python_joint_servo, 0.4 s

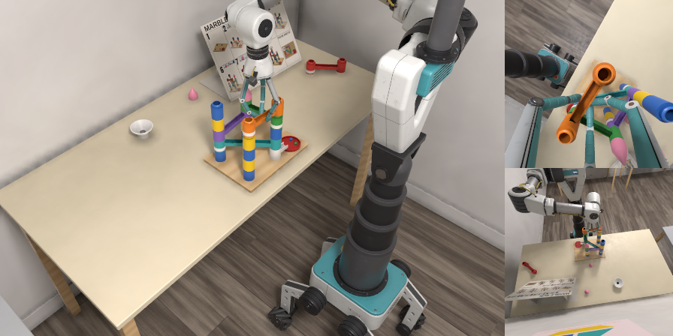R joints 102 10 -102 96 -76 80 -97, 390 112 986, -8 0 -100, 100 1 -8, 15, tips 0 -23 199, 7 7 196, -7 7 196. Torso joints 378. Base. Camera -316 945 1873, 47 -52 -71, -75 -67 0
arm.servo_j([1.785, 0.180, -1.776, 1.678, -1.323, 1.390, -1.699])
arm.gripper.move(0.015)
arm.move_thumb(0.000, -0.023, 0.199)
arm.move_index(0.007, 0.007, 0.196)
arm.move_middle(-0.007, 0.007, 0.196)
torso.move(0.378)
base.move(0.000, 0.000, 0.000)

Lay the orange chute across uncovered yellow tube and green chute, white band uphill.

arm.servo_j([1.773, 0.178, -1.785, 1.678, -1.336, 1.379, -1.697])
arm.gripper.move(0.001)
arm.move_thumb(0.000, -0.004, 0.193)
arm.move_index(0.003, -0.006, 0.193)
arm.move_middle(-0.004, -0.006, 0.193)
